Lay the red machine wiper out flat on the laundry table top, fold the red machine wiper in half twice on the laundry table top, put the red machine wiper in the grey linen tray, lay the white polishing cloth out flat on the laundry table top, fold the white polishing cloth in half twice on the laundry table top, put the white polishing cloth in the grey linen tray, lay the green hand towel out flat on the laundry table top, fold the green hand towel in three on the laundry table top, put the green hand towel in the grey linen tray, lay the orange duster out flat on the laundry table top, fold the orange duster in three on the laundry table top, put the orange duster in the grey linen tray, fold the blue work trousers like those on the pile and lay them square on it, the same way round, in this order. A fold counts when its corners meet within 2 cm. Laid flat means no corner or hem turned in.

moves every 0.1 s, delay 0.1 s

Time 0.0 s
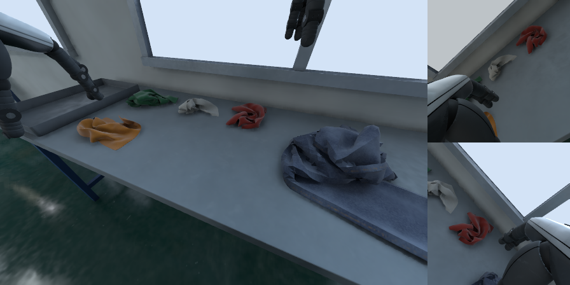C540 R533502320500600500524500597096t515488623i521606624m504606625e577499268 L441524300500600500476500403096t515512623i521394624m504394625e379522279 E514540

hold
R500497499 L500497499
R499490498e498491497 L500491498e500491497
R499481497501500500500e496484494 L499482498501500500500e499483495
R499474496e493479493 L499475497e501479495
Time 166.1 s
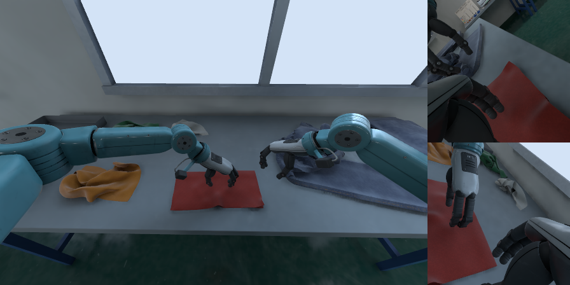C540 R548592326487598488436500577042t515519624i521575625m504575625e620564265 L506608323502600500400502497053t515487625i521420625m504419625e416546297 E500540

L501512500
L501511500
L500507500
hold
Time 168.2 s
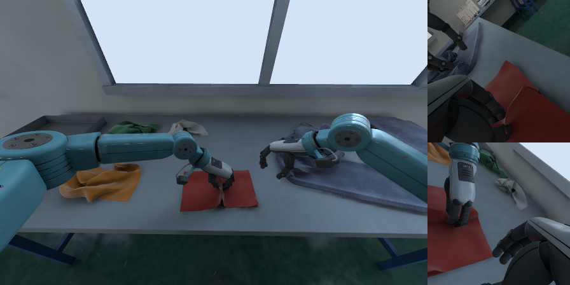C540 R548592326487598488436500577042t515519624i521575625m504575625e620564265 L506612323503600501400503497001t517459621i521443623m504442623e416549297 E500540

hold
L498502501t501482492i499515494m500505498
Lm500506498
Li500516494
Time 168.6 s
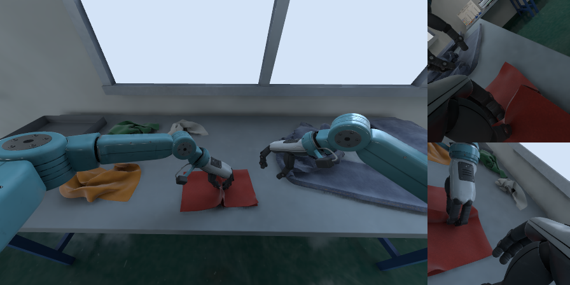C540 R548592326487598488436500577042t515519624i521575625m504575625e620564265 L506612323504600501400504497000t517458621i520443624m504444623e416550296 E500540

Lt502481492
Lm501506498
Lt501480491i498516493
Li497517493m501507497
Lt500479491
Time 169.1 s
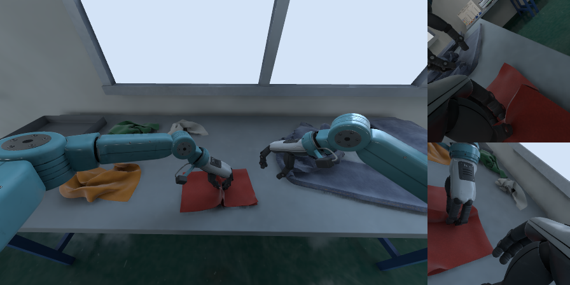C540 R548592326487598488436500577042t515519624i521575625m504575625e620564265 L506612324505600501400505497000t518459622i522443624m505445624e416550296 E500540

hold
hold
L499497500
L498492499i500518492m500507497
L498487500i500519492
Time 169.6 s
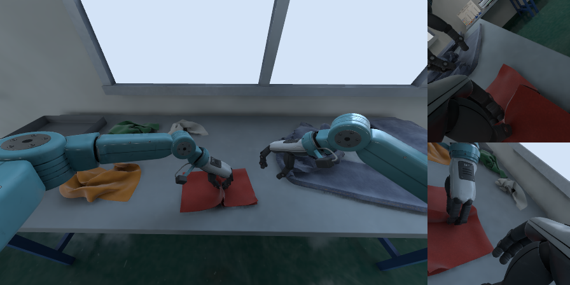C540 R548592326487598488436500577042t515519624i521575625m504575625e620564265 L506612323504600500400504497000t517458622i520443625m505445624e416550296 E500540

L498484500e498488501
L499484500t501479490
L499485500t501478490m500507497
L498485501
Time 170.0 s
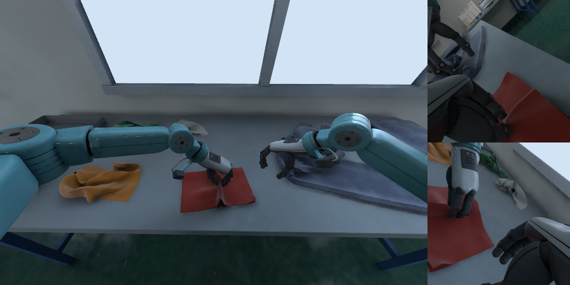C540 R548592326487598488436500577042t515519624i521575625m504575625e620564265 L505605323504600501400504497000t517458622i521443625m505445624e414544296 E500540

L498486501
L499492500i499519492m500508497
hold
hold
